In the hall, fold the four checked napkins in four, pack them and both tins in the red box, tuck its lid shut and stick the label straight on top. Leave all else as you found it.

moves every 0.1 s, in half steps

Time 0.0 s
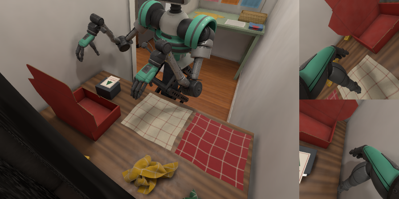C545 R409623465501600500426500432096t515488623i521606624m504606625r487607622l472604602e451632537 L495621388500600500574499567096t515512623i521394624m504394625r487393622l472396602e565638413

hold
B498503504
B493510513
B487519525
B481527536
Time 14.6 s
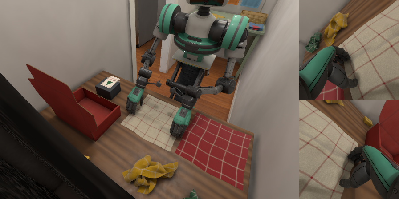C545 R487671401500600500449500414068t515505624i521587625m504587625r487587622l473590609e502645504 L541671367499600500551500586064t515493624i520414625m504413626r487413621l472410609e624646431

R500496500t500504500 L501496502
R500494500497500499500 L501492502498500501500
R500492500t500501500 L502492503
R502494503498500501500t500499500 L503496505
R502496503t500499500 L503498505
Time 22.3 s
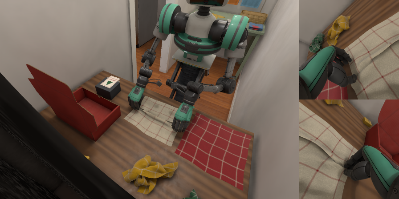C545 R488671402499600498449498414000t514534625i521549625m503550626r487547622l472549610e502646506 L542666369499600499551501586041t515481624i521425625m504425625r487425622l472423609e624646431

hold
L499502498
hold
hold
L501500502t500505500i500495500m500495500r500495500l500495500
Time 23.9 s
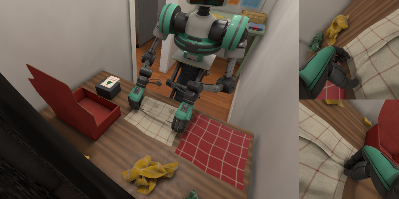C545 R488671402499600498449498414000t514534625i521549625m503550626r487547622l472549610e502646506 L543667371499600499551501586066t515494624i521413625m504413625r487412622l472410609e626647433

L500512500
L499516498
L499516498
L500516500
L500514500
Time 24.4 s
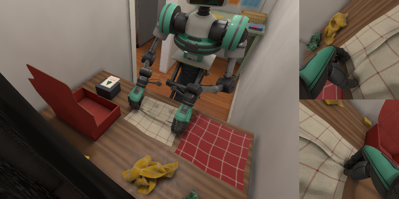C545 R488671402499600498449498414000t514534625i521549625m503550626r487547622l472549610e502646506 L543671371499600499551501586066t515494624i521413625m504413625r487412622l472410609e626647434

hold
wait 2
L500504500t500494500i500504500m500503500r500504500l500504500
Lt500493500i500506500m500505500r500505500l500506500
L500504500497500499500r500505500l500505500
L499504498t500494500i500505500m500505500r500505500l500505500
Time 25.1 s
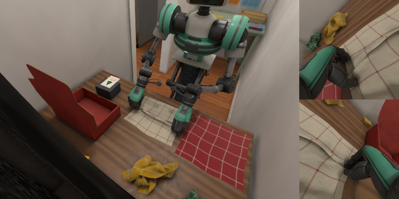C545 R488671402499600498449498414000t514534625i521549625m503550626r487547622l472549610e502646506 L543671372499600499551501586058t515490624i521418625m504417625r487417622l472416609e626647434

Lt500494500i500505500m500505500r500505500l500506500
Li500505500m500505500r500505500l500505500
Lt500495500i500505500m500505500r500505500l500505500
Lt500495500i500505500m500505500r500505500l500506500
Lt500495500i500505500m500505500r500505500l500506500
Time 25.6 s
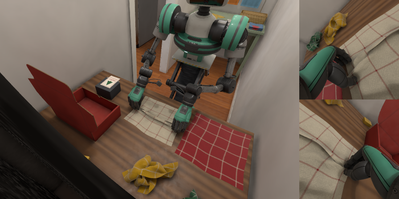C545 R488671402499600498449498414000t514534625i521549625m503550626r487547622l472549610e502646506 L543671371499600498551502586045t515486624i521426625m504425625r487425622l472425609e626647434

Li500504500m500504500r500505500l500505500
Lt500495500i500504500m500504500r500505500l500505500
Li500504500m500504500r500505500l500505500
Lt500495500i500504500m500504500r500505500l500505500
Lt501495500i500504500m500504500r500505500l500505500
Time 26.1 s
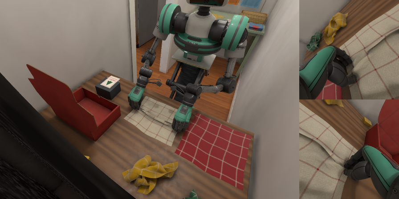C545 R488671402499600498449498414000t514534625i521549625m503550626r487547622l472549610e502646506 L543671371499600498551502586035t514482624i521433625m504432625r487433622l472433609e626647434

Li500505500m500504500r500505500l500505500
Lt500495500i500505500m500504500r500505500l500505500
Li500505500m500504500r500505500l500505500
Lt500495500i500505500m500505500r500505500l500505500
Lt500495500i500505500m500505500r500505500l500505500
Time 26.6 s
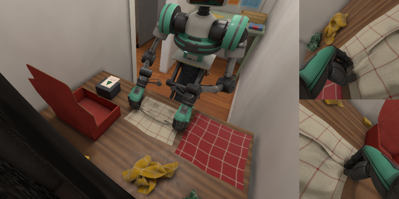C545 R488671402499600498449498414000t514534625i521549625m503550626r487547622l472549610e502646506 L543671371499600498551502586024t515478624i521440626m504438625r487441622l472441609e626647434

Lt500494500i500506500m500505500r500505500l500505500
L500506500t500494500i500506500m500505500r500505500l501505500
Lt500493500i500506500m500505500r500505500l501505500
Lt500493500i500507499m500505500r500506500l500505500
Lt501493500i500507498m500505500r500506500
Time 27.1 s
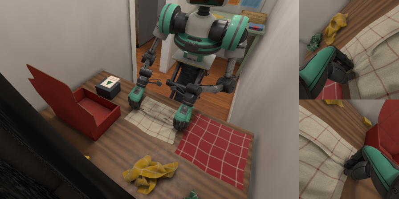C545 R488671402499600498449498414000t514534625i521549625m503550626r487547622l472549610e502646506 L543671371499600498551502586011t514472625i521447626m504446626r487449622l472449609e627647434

Lt501492500m500506500
Lt501491500i500504499m500506500
R499508498 Lt500490499
Lt500488498
Lt501484496i500504499m501505498
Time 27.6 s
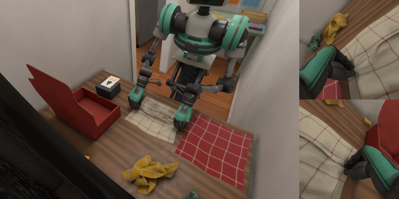C545 R488671402499600498449498414000t514534625i521549625m503550626r487547622l472549610e502646506 L543671372499600498551502586002t515468626i521451625m503451627r487453622l472451609e626647434

Lt503472490i499511496m501508496
Lt504461482i498518491m502511493
Lt504460481i497518491m502512493
Lm503511494
Li498519491
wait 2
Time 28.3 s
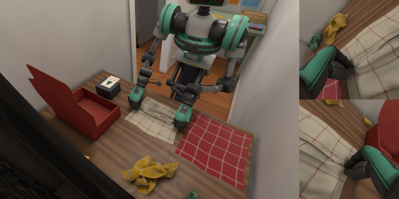C545 R488671402499600498449498414000t514534625i521549625m503549626r487547622l472549610e502646506 L543671372499600498551502586000t515464625i521451625m502453626r487453622l472451609e627647434

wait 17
L500506500
hold
hold
hold
hold
hold
R500498500t503523492i498488495m501494497 L501496497502500499500
R500488500502500499500t505534485i498483492m501491495 L499486496
R499480498t505537482i498480490m501490494 L499480496502500499500
R499476498 L499476498
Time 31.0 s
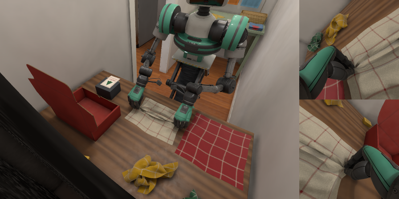C545 R488669402500600499449499414000t514538624i521549625m502547625r487547622l472549610e502645505 L543669371500600499551501586000t515463625i521450625m503454625r487453622l472451609e626647433

R500474500i498480490m503492496 L499474498
R500474500 L501474497
R500474500502500499500 L501476497502500499500
R500476500 L501478497
R500486500m498490494 L499486498
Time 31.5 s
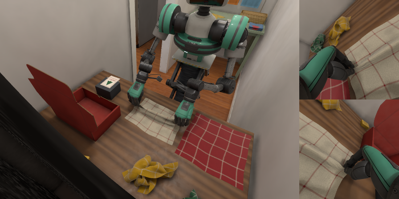C545 R488662402500600500449500414000t515540624i522549625m507549626r487547622l472549610e501644503 L543662370500600500551500586000t515463625i521450625m503454625r487453622l472451609e624646430

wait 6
L501500502
hold
hold
hold
hold
R498496501 L500496500
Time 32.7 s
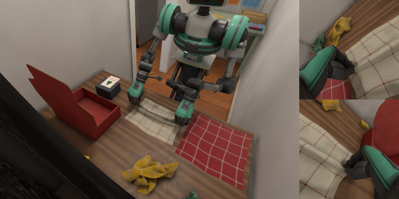C545 R488662401500600500449500414000t514540624i522549625m502548625r487547622l472549610e501644502 L543662370500600500551500586000t515463625i521450625m503454625r487453622l472451609e624646430

R500484500 L500484500
R500468500 L500470500
R500462500 L502462499e495490482
R500462500 L501460497
R500462500 L501462497
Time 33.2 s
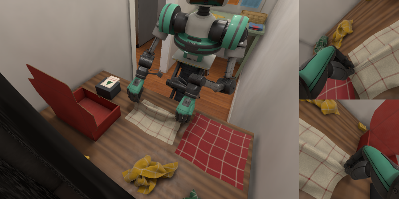C545 R488655402500600500449500414000t514540624i522549625m502548625r487547622l472549610e499643500 L543655370500600500551500586000t515463625i521450625m503454625r487453622l472451609e622644427

R500462500 L500462500
R500462500 L500462500
R500460500 L502460499
R500462500 L502460499
R500462500 L501462497
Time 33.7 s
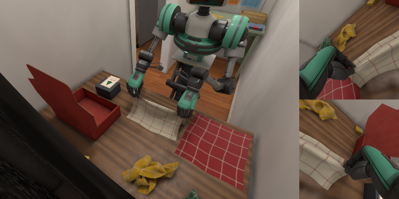C545 R488645401500600500449500414000t514540624i522549625m502548625r487547622l472549610e498641495 L543645370500600500551500586000t515463625i521450625m503454625r487453622l472451609e619642424

R495462493 L494462492
R491462487 L490464485e488476469
R489466484 L489464481e494468460
R490466482 L491464480e493470466
R490464482 L490464482
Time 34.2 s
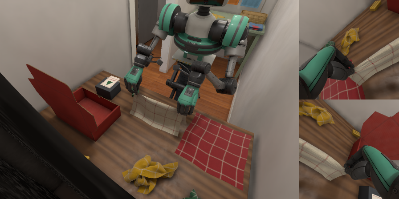C545 R486635398500600500449500414000t514540624i522549625m502548625r487547622l472549610e496636488 L541635366500600500551500586000t515463625i521450625m503454625r487453622l472451609e616635416

R490464485 L490466482501500502500
R493478490 L493478490
R498492497 L498492497
hold
hold
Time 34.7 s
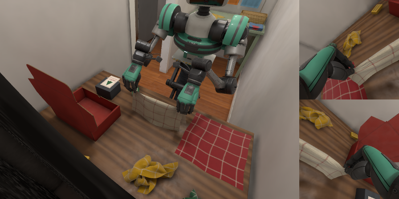C545 R485630396500600500449500414000t514540624i522549625m502548625r487547622l472549610e495633485 L539631364500600500551500586000t515463625i521450625m503454625r487453622l472451609e613633414

hold
hold
hold
hold
hold
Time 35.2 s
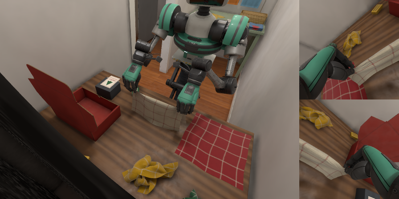C545 R485630396500600500449500414000t514540624i522549625m502548625r487547622l472549610e495633485 L539631364500600500551500586000t515463625i521450625m503454625r487453622l472451609e614633414

hold
hold
hold
hold
hold
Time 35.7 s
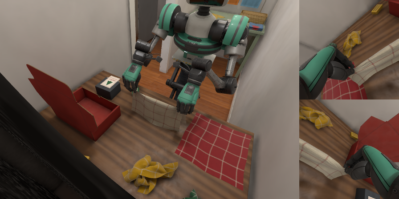C545 R485630396500600500449500414000t514540624i522549625m502548625r487547622l472549610e495633485 L539631364500600500551500586000t515463625i521450625m503454625r487453622l472451609e614633414

hold
hold
L500498500e514490485
Le537472462
L500498500e553456449
Le554448451
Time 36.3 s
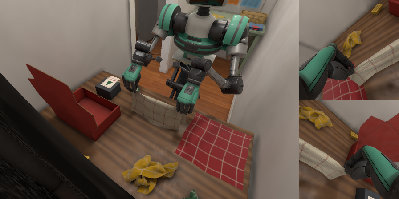C545 R485631396500600500449500414000t514540624i522549625m502548625r487547622l472549610e495633485 L539630364500600500551500586000t515463625i521450625m503454625r487453622l472451609e620628408

Le550442453
L500498500e547438458
Le542436462
Le538432467
Le533430470
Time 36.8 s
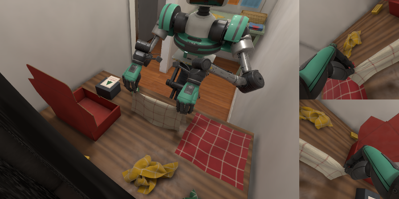C545 R485631396500600500449500414000t514540624i522549625m502548625r487547622l472549610e495633485 L539631364501600500551500586000t515463625i521450625m503454625r487453622l472451609e631611397

Le529428475
L499498503e524430479
Le519430482
Le515432487
Le510432490
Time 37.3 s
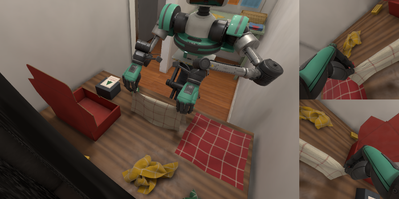C545 R485630396500600500449500414000t514540624i522549625m502548625r487547622l472549610e495633485 L539631364500600500551500586000t515463625i521450625m503454625r487453622l472451609e637593392

L500498500e507430493
Le507432495
Le502432499
L498498501e497432502
Le493432505
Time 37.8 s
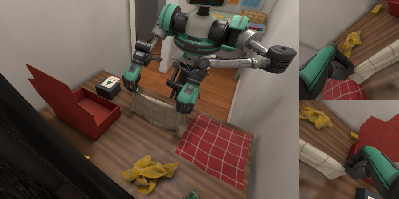C545 R485630396500600500449500414000t514540624i522549625m502548625r487547622l472549610e495633485 L539631364500600500551500586000t515463625i521450625m503454625r487453622l472451609e637575391

Re494498502 Le491430508
Re494496502 L499500503e488432511
R495496503498494501500 L501496516498496501500e491446511
R491500508498486501500 L508500536498490501500e497472507
R488500511498480501500 L511500551498484501500e498486504
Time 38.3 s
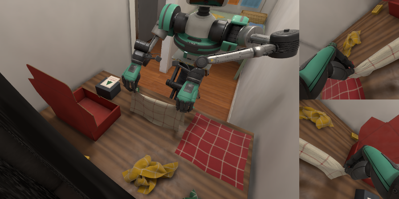C545 R484631397499600499453499412000t514540624i522549625m502548625r487547622l472549610e493633486 L540631367500600499548501588000t515463625i521450625m503454625r487453622l472451609e635561393

R488498511497478499500 L507496553498484501500
R489502512498478501500 L507502556500484500500
R490498510497480502500 L505498553498484501500
R491498508498480501500 L506498554497484499500
R491498508497478499500 L504498555499484498500
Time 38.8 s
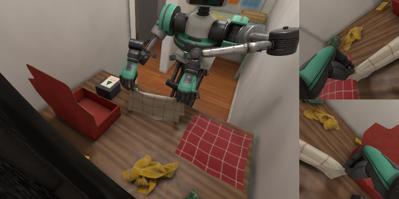C545 R481630399499600497471497404000t514540624i522549625m502548625r487547622l472549610e491634491 L542630381499600497534503594000t515463625i521450626m503454625r487453622l472451609e633559393

R492500510497478499500 L501500555500482500500e468486503
R492500510497480499500 L501502555498482501500
R494498509497480499500 L501500555497484499500
R494502509498478501500 L502502557499484498500
R496500508498478501500 L500500556500484500500
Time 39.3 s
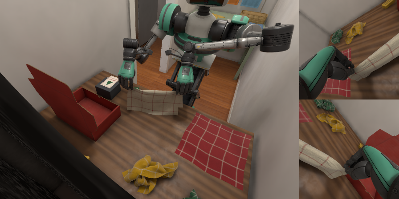C545 R479631401499600495490495401000t513541624i522549625m502548625r487547622l472549610e488633495 L542630396499600495519505598000t515462625i521450626m503454625r487453622l472451609e624556394

R496498508497478499500 L499500554498484501500
R498500508497480499500 L497500556497484499500e452490508
R498500508497480499500 L497500556499484498500
R498500508497478499500 L497500556499484498500
R500496507497478499500 L495498557497482499500
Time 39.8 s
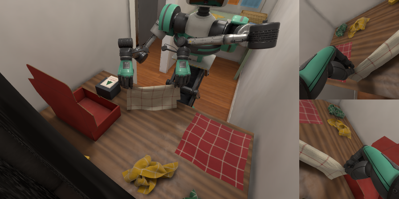C545 R478630403501600492510492401000t513541624i522549625m502548625r487547622l472549610e486633497 L542630410500600493504507600000t515462625i521450626m503454625r487453622l472451609e611555396

R503500508497480499500 L494500555497482499500
R501500509497480499500 L493500553500484500500e444492524
R503506501500484500500 L497506531500490500500e465486519
R504512488 L501514502500496500500
R507520478 L506522481
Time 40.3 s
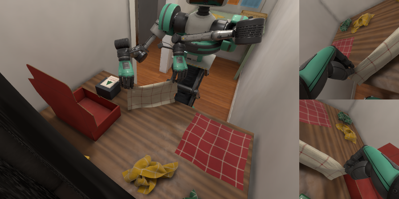C545 R479632404502600491525491403000t513541624i522549625m502548625r487547622l472549610e486633497 L541632419500600491493509599000t515462625i521450626m503454625r487453622l472451609e600554400

R507520475 L507522475
R507522475 L506520477
R506520477 L507518478
R504514485 L504512485
L503506493
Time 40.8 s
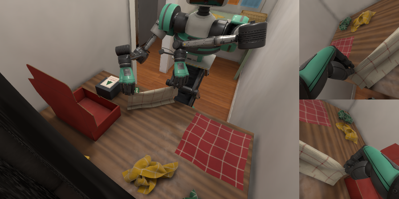C545 R481637398502600492524492403000t513541624i522549625m502548625r487547622l472549610e488633494 L542637414501600492493509599000t515462625i521450626m503454625r487453622l472451609e603557398

hold
hold
hold
R502512489 L502512489500498500500
R506524477 L506524477502498499500
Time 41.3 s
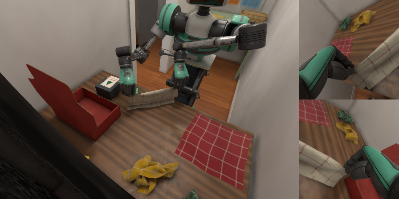C545 R481639396502600492524491403000t513541624i522549625m502548625r487547622l472549610e488633494 L542639412501600492492508599000t515462625i521450626m503454625r487453622l472451609e604557398

R508528470503500501500 L508528470503496501500
R507528468 L510526469503496501500
R508528470503500501500 L508528470503498501500
R507528471 L508528470503498501500
R507526471501500502500 L507528471
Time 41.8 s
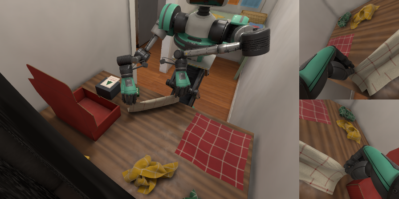C545 R483647388502600494524494403000t513541624i522549625m502548625r487547622l472549610e491632489 L545646404501600495489506599000t515462625i521450626m503454625r487453622l472451609e608561395

R508526470501500502500 L508528470503498501500e509510496
R507528471504500502500 L507528471503498501500
R507528471 L508526470503496501500
R508526470 L508526470
R510528472501500502500 L508528473503498501500
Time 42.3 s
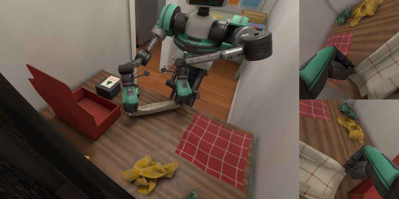C545 R485654380501600497524496403000t513541624i522549625m502548625r487547622l472549610e493631483 L547654396501600497487503599000t515462625i521450626m503454625r487453622l472451609e611565393

R507526471501500502500e505484479 L508528473503496501500
R507528471503500501500e498480482 L508528470
R507528471e499482481 L508528470501498502500
R508530473503500501500e501484480 L507530471503498501500
R508526470e500480478 L508526470503496501500
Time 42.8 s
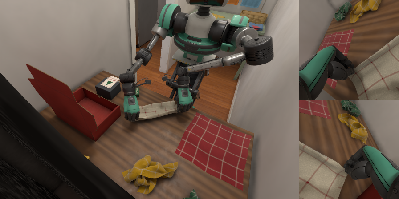C545 R487662373500600499525499403000t513541624i522549625m502548625r487547622l472549610e494627478 L548662389500600500485501599000t515462625i521450626m503454625r487453622l472451609e614569392

R507526471501500502500e505480475 L508526470
R506522474504500502500 L508522473504498502500
R506516474506500501500 L507516475507500503500
R507514475507500503500 L506512477508500502500
R507512475507500503500 L506512477507500500500
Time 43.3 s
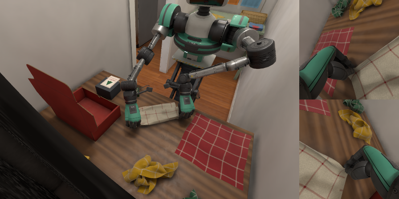C545 R489667366499600505525505403000t513541623i522549625m502548625r487547622l472549610e497620469 L550667382499600505483495599000t515462625i521450626m503454625r487453622l472451609e617572391

R506512477507500503500 L506512477507500503500
R504510478507500503500 L507512478507500503500
R504506488 L504508485e515512497
L502502496
R500500500
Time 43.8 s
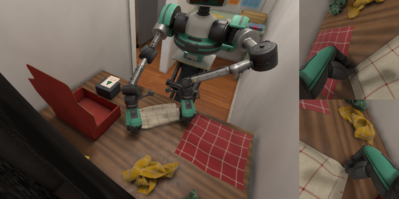C545 R490669362498600508525509403000t513541623i522549625m502548625r487547622l472549610e501614462 L551669378498600509484491598000t515462625i521450626m503454625r487453622l472451609e621574390

hold
hold
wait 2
Rt505526487i498484493m503494497r500502500l499502500 Lt504469485i498517492m502505496r500497500l500498500
Rt503507496i499501499m502506499r500511501l496512501 Lt501489495i500500499m501492500r500489501l497489502
Rt502484500i500521501m499525502r498528502l499525501 Lt500512500i500483501m501475501r499479501l498478501
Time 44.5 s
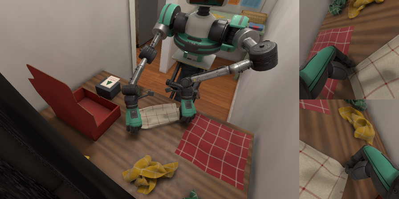C545 R490669362498600508525508403000t512540623i520550626m504553625r487555622l470557610e501614462 L551669378498600508484491598000t516460624i522446626m503448625r487446622l470444611e621574390

Rt502476501i501525501m500526500r499527501l501526500 Lt499523500i499476499m501476500r500478500l500478500
Rt502475502i500523499r501516499 Lt499525501i499478499r501486499
Rt500487501r502506498l502507498 Lt499513500m501490499r501491499l501491499
Rt500497500i500505499 Li500496500r500493500l502494499
Lm500497500r500495500l501496499
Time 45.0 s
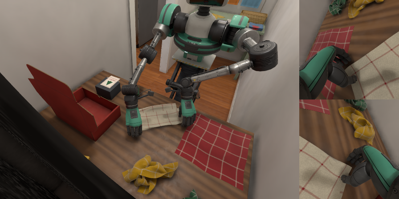C545 R490669362498600508525508403045t515516624i521577625m504577625r488577622l472579609e501614462 L551669378498600508484491598046t515484624i521423625m504423625r487424622l472422609e621574390

Rl500501500
Lt500499500i500501500
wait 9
R501498502
hold
hold
hold
R500480500 L500480500
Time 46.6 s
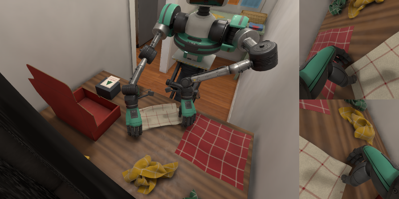C545 R490669362498600508525508403045t515517624i521577625m504577625r488577622l472580609e500614463 L551669378498600508484491598045t515483624i521423625m504423625r488422622l472421609e621574390

R500460500 L500460500
R500450500 L500450500
R501452504500502500500 L499454503500502500500
R502456528500512500500 L497456502499512498500
R503462554497522499500 L495460506497522499500e515470504
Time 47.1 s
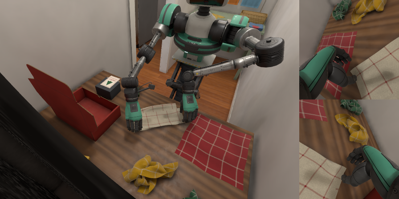C545 R490658364498600508521508403045t515517624i521577625m504577625r488578622l472580609e497616466 L551658378499600508487492599045t515483624i521423625m504423625r488422622l472421609e624569391

R504462573497528499500 L491460508496528501500
R505458579497530499500 L491458511496530501500
R505456579497532499500 L492456510497530499500
R505458579497532499500 L491456508496532501500
R505458579497532499500 L490456507496532501500
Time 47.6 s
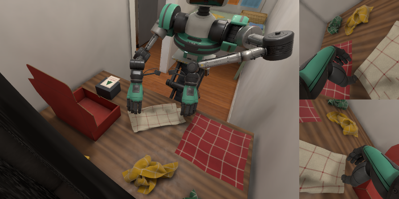C545 R491647384499600504494504400045t515517624i521577625m504577625r488578622l472580609e490629484 L549647380500600505514495599045t515483624i521423625m504423625r488422622l472421609e630562392

R505458579497532499500 L490456510497532502500
R505456579499532498500 L492456510497530502500
R505456579500532500500 L491454508496532501500e526478509
R505456579498532501500 L491456508496532501500e524476510
R505458579497532499500 L493456507496530501500
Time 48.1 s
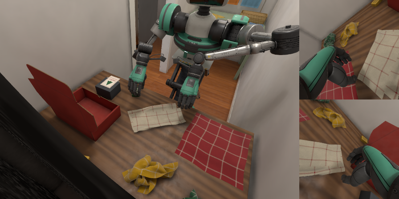C545 R492635404500600500466500406045t515517624i521577625m504577625r488578622l472580609e488634497 L546635382500600501542499591045t515483624i521423625m504423625r488422622l472421609e637557394

R504472555499522498500 L495470506498522501500
R501486523
R499498503503502501500 L500498500500502500500
hold
L500500500
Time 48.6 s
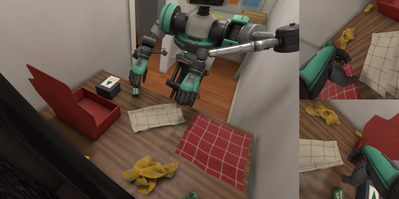C545 R493632411500600500456500410045t515517624i521577625m504577625r488578622l472580609e488635499 L546632383500600500551500586045t515483624i521423625m504423625r488422622l472421609e640556395

B499495500
B498484500
B497471499
R490500507 B496463499
B496461499
